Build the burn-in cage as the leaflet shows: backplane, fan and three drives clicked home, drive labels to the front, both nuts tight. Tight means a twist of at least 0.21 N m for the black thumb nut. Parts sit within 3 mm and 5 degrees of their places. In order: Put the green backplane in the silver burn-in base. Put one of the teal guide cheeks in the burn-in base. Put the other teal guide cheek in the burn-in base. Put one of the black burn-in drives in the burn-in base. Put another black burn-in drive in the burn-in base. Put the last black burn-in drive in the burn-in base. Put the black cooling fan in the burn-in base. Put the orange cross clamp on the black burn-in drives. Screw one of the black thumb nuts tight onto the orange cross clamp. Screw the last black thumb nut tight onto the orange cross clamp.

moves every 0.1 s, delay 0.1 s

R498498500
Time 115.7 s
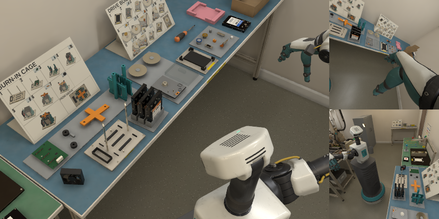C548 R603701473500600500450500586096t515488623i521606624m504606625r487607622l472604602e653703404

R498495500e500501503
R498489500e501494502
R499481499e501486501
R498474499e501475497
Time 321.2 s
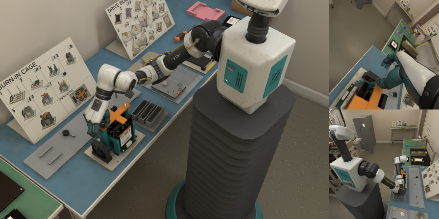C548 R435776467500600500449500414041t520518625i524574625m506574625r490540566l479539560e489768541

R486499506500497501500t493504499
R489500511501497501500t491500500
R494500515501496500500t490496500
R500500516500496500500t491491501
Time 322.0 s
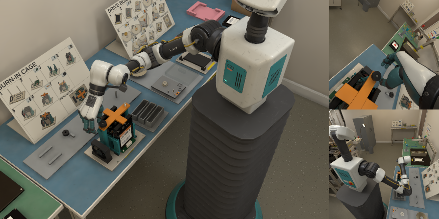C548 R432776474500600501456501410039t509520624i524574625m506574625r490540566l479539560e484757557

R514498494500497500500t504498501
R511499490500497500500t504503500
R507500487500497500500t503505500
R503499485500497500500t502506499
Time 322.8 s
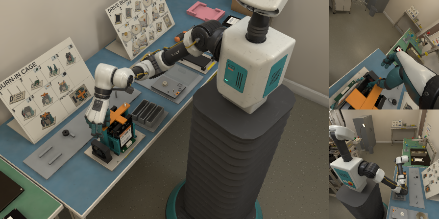C548 R437776468500600500465500406044t519515624i524574625m506574625r490540566l479539560e487765547

R485499502500497500500t493507499
R486500508500497501500t491502500
R491500513500496501500t491497500
R497500516501496500500t493493501
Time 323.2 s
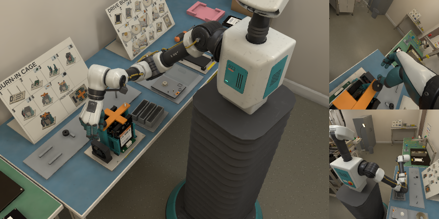C548 R432776468500600500470500405029t516530623i524574625m506574625r490540566l479539560e483761548

R504500516501497500500t495489502
R510499513500497500500t499487502
R515499508500496500500t502488502
R517498503500496500500t504491501
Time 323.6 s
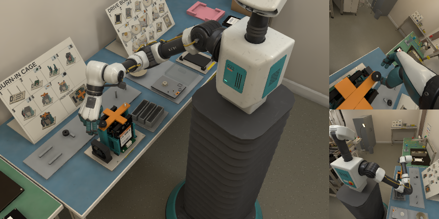C548 R432776473500600501474501403035t508524623i524574625m506574625r490540566l479539560e482755556

R517499497500497500500t506494501
R514499492500497500500t505498500
R509499488500497500500t505501500
R504499486500497500500t502504500
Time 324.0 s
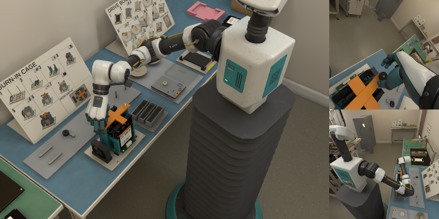C548 R439776473500600501480500402045t514514625i524574625m506574625r490540566l479539560e484756558

R500499485500497500500t500506500
R496499486500496500500t499508499
R491498489500496500500t497509499
R487499493500497500500t495509499
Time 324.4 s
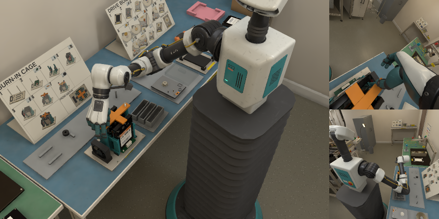C548 R439776468500600500484500401045t519514625i524574625m506574625r490540566l479539560e484762549

R485499499500497500500t492507499
R485500506500496500500t491502500
R488500512500496501500t491497500
R493500514501497500500t493493501
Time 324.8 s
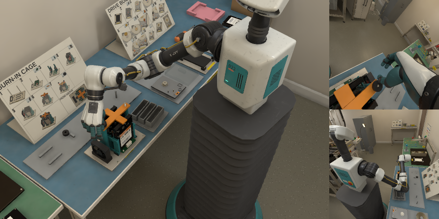C548 R433776467500600500489500401029t516530623i524574625m506574625r490540566l479539560e481760547

R499500510501498500500t496490501
Rt499488502
Rt502489501
Rt504493501
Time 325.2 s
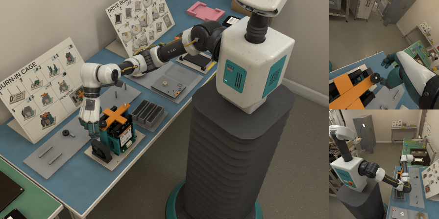C548 R432776471500600501491501400039t509520624i524574625m506574625r490540566l479539560e481758550

Rt505496500
R502498503500499500500t506498501
R505498508500498500500t506499501
R510499510500497500500t506500501
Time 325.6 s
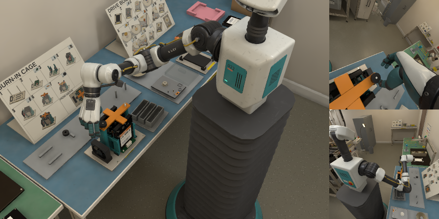C548 R432776471500600501493501400043t511516624i524574625m506574625r490540566l479539560e480756553

R515499508500497500500t506501500
R517498503500497500500t507502500
R517498497500497500500t507503500
R514498492500497500500t504505499
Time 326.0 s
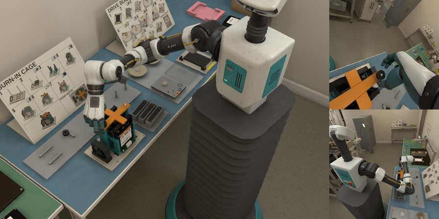C548 R437776474500600501497501400043t517516625i524574625m506574625r490540566l479539560e481752559

R510499488500497500500
R504499487500497500500t498503499
R500499486500497500500t496501500
R495499487500497500500
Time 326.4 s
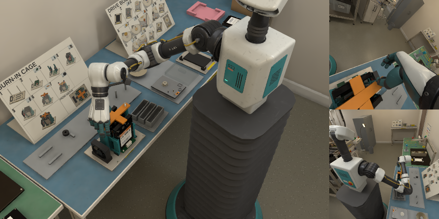C548 R441776470500600501501501400040t519519624i524574625m506574625r490540566l479539560e482758551

R490499490500496500500t494501500
R487499494500496500500t492501500
R485500500500496500500t490500500
R485500506500496500500t488497500
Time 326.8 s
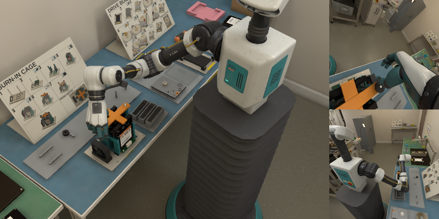C548 R438776466500600500506500400034t521525624i524574625m506574625r490540566l479539560e481761543

R488501512t489493500
R494501515501497501500t493489501
R501500516500496501500t498488501
R508499514500496500500t502490501
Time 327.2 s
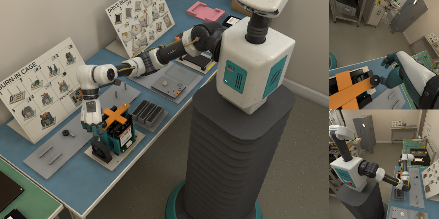C548 R433777470500600501511501401038t508521624i524574625m506574625r490540566l479539560e479756549

R512498510500497500500t505498501
R515498504500497500500t506502500
R516498500500497500500t505504500
R515499495500496500500t505505500
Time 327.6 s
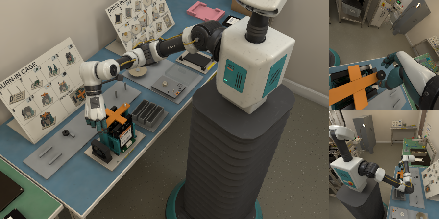C548 R438777474500600500516501401044t511515624i524574625m506574625r490540566l479539560e480752556

R513499490500496500500t505507500
R508498486500497500500t504508500
R503498484500497499500t502509499
R497499485500497500500t500509499
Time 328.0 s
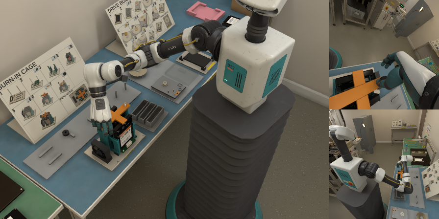C548 R442777471500600501520501402043t518516625i524574625m506574625r490540566l479539560e481758550

R492499487500497500500t498508499
R489499491500497500500t496506499
R486499496500496500500t494502500
R486499503500496500500t493498500
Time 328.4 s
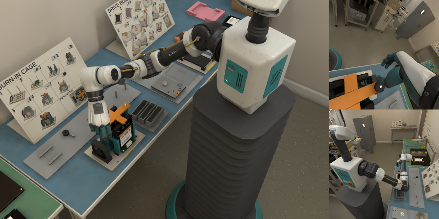C548 R440776467500600500524500403033t521526624i524574625m506574625r490540566l479539560e480760542

R488499508500496500500t493494501
R492500513500497501500t494491501
R497500516501497501500t496488502
R504500516501497500500t499485502
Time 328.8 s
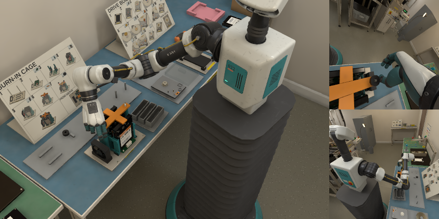C548 R435776469500600500529500404029t511530622i524574625m506574625r490540566l479539560e478757544

R510499513500496500500t503486502
R515499509500496500500t506490501
R517498504500497500500t508495501
R516498498500497500500t506500500
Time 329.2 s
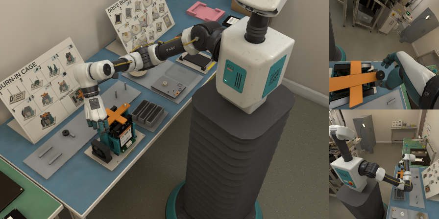C548 R439777474500600500535501406046t512513625i524574625m506574625r490540566l479539560e478754552

R514498493500497500500t504503500
R510499489500497500500t501506500
R505499486500497500500t499506499
R499499486500497500500t498507499
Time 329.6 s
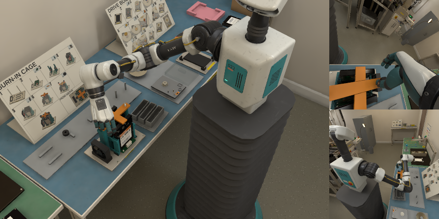C548 R443777472500600500538500408044t518515625i524574625m506574625r490540566l479539560e479757547

R495499487500496500500t497506499
R490499490500496500500t493506499
R486499494500496500500t491503500
R484500499501496500500t490499500
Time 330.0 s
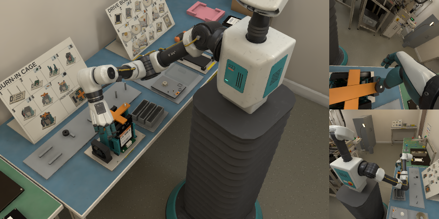C548 R442776467500600500543500410034t520525623i524574625m506574625r490540566l479539560e479760538

R485500506501497500500t491495501
R490500511500497500500t493491501
R495499515500497500500t497489501
R501498516500496500500t500491501
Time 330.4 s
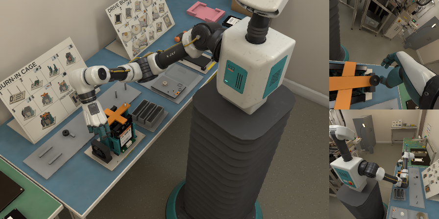C548 R437777469500600501546500411034t510525623i524574625m506574625r490540566l479539560e477759537

R506498517500496501500t503493501
R506498515500497501500t505497501
R503498511t505499501
R500497506t504503500
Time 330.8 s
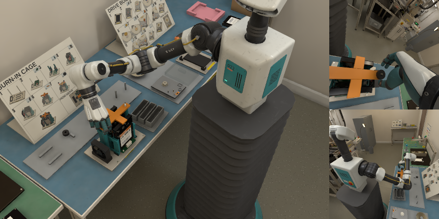C548 R437777475500600500551501414043t511516624i524574625m506574625r490540566l479539560e476755546

hold
Rt501503499
hold
Rt500501500
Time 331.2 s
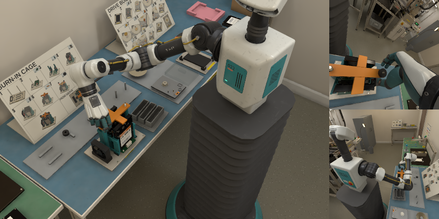C548 R437776477500600501551501414040t515519624i524574625m506574625r490540566l479539560e476753548

hold
hold
R502498500
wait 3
R501499500t500505500i499496500m500496500
hold
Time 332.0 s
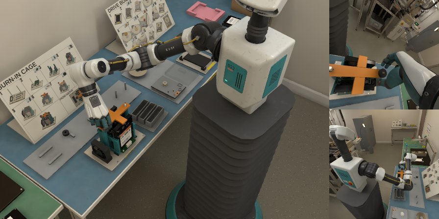C548 R437776477500600500551500414039t515520624i524574625m506574625r490540566l479539560e476753548

R501499500t500505500i500496500m500496500
R501499500t500504500i500496500m500496500
Rt500504500i500496500m500496500
Rt500499500i500496500m500496500
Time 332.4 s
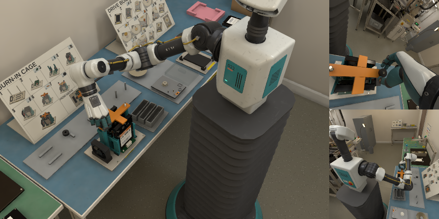C548 R437776477500600501551501414029t515525624i524569625m506569625r490540566l479539560e476753548

Ri500496500m500496500
Ri500496500m500501500
Ri500496500
R501499500500503500500i500498500
R501499500500507500500t501511498i499497499m500494499r500500499l500500499
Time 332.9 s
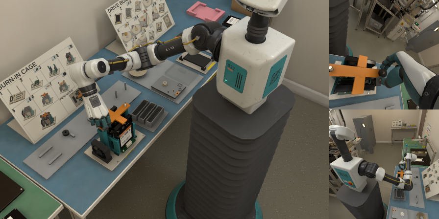C548 R437776477500600500551500414027t515524624i524564625m506568625r490540566l479539560e476753548

R501498500500513500500t501518496i499493498m500491498r500500497l501500497
R501498500500520500500t501513497i499495498m500493498
R501498499500524500500t502514496i499493497m499493497r500500497l501501497
R501498499500525501500t503517495i498492497m499491496r500500497l501500497
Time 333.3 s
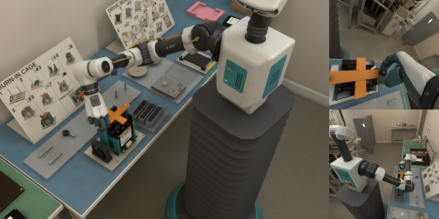C548 R437777477500600501531500405023t514527624i524563625m507566625r490540563l479539557e478749557

R501498499500526501500t504519494i498490497m499489496
R501498499500526500500t504520494i498489497m500489496r500500497l500500498
R500498499500525500500t504522493i498489496m500487495r500500497l500500498
R499498499500524501500t504524492i498488496m500486494l500500498
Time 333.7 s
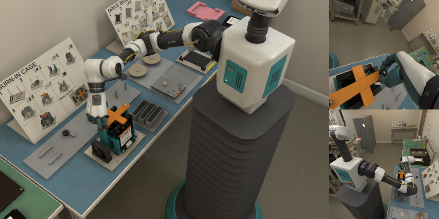C548 R438777477501600501495501400020t514529624i523562625m506566625r490540560l479539554e480744566

R499498499500520501500r500501498l500501498
R499498499500514501500
R499498499500509500500m498485494l500501499
Rr499501499l500501499
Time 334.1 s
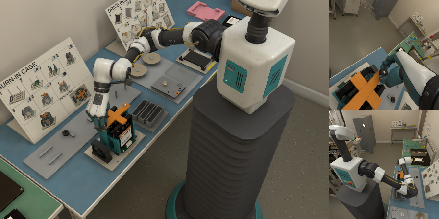C548 R438776477500600500471500404019t514529624i523561625m507566625r491541558l479540552e482745568

R499498500
hold
Rr500501499l500501499
hold
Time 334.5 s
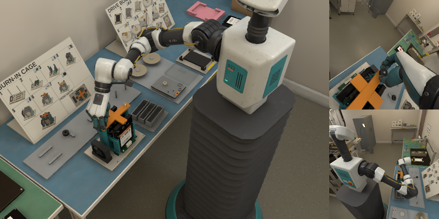C548 R438776477501600500469500405019t514529624i523562625m505566625r490541557l478541551e482744568

R499498500501503501500
R499498500501508501500
R499498500500513500500
R499498500500518500500
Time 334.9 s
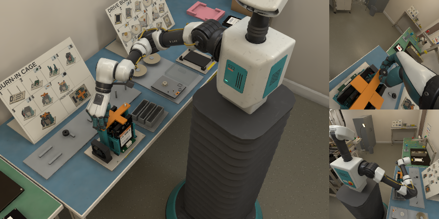C548 R438776477500600500460500408019t514530624i523562625m505566625r490542556l478542551e484746568

R499498500501519500500
R499498500501518501500
R499498501501513501500
R499498501501508501500
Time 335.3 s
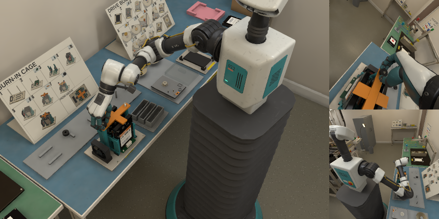C548 R438776477500600500442500419019t513530624i523561625m505566625r490542556l478542551e487754564

R499498501501504500500t507523492m500485493r500501500
hold
hold
R499498501501504501500
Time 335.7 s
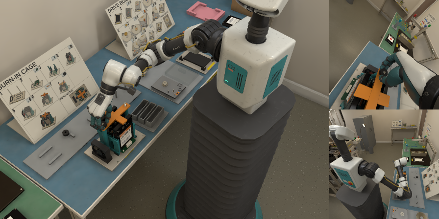C548 R438776477501600500438500422019t513530624i524561625m506566625r490543556l478542551e488757562

R499498501501508501500
R499498501501514500500
R499498501501518500500
R499498501501519500500t508523491m499484493
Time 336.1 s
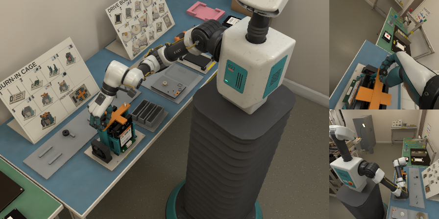C548 R437777476500600499428500431019t513530624i524561625m506566625r490543556l478542551e491763557

R499498501501517501500
R500498502501513501500
R500498502501509500500
hold
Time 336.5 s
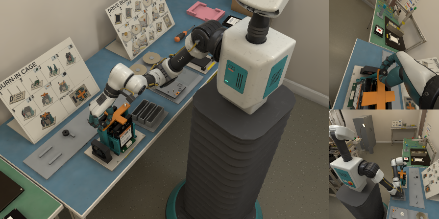C548 R437777476500600499415500447019t514530623i524561625m507566625r490543556l478542551e498774543

hold
hold
R500498502502504500500
R500498502502509500500
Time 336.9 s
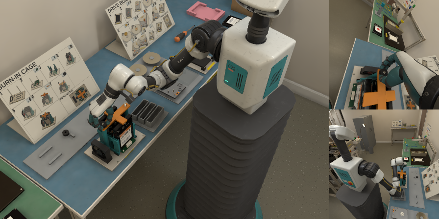C548 R437777476500600499414500449019t514530623i524561625m507566625r490543556l478542551e498775541

R500498502501514500500
R500498502501518500500
R500498502501519500500
R500498503501518500500
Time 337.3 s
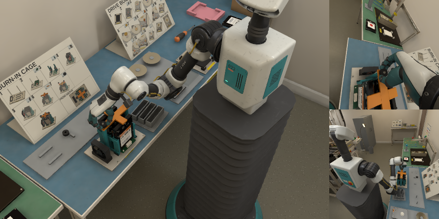C548 R437777476500600499405500469019t513529623i524560624m507566625r490543556l478542551e503779528

R500498503502514500500t509524492i498492497
R501498503502509500500
R501498504501505500500
R501498504501503500500
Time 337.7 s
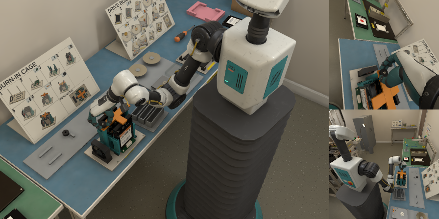C548 R437776476500600499402500481019t513529623i524559624m507566625r490543556l478542551e506781521

hold
hold
R501498504501496500500t508519494i499494498m499487494
R501498504501490500500t503506498i500498499m499495498
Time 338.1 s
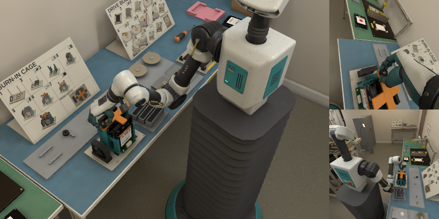C548 R437776476500600499402500479019t513529624i524559624m507566625r490543556l478542551e506781522

R501498504501484500500t500499500i500501500m500501500
R501498503501482500500t499497500i499503500m500503500
R502499502501482500500t498495500i499504500m500505500
R502499500500484500500t499494500i499508500m500506500r500500503l500498504
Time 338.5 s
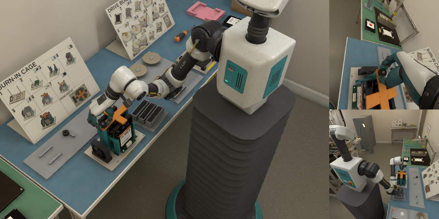C548 R437776477500600500408500460025t514526624i524564625m507568625r490543556l478542551e502778532

R502499499500479499500t501495500i499509500m500503500r500499504l500499503
R503499499501473499500t502498500r500498507l501498506
R503499499500470499500i500502500m499499500
R502499499500469499500r500500503l500500503
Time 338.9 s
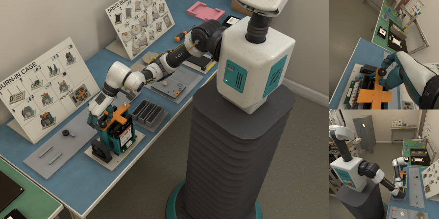C548 R437776477500600501429500430036t515521624i523573625m507572625r490541563l479540556e491764555

R502499499500470499500r500500502l500500502
R502499498499473500500r500500502l500500502
R501499497499480500500
R501499498500487500500
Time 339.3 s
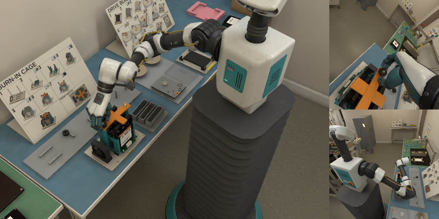C548 R437776477500600501459500409036t515521624i523572625m506572625r490541565l478540559e484747568

R500499498500494500500r500499501
hold
hold
hold
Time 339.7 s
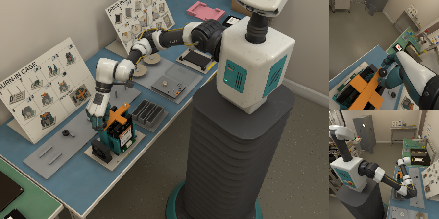C548 R437776477500600500464500407036t515521624i523572625m506572625r490540566l478540559e483746568

hold
hold
R501499498
hold
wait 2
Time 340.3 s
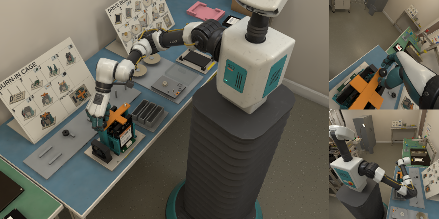C548 R437776477500600500464500407036t515521624i523572625m506572625r490540566l478540559e483746568

Rt500503500i500496500m500496500
R500499498t500503500
Rt500503501i500496500m500495500
Rt500503501i500496500m500495500
Rm500495500
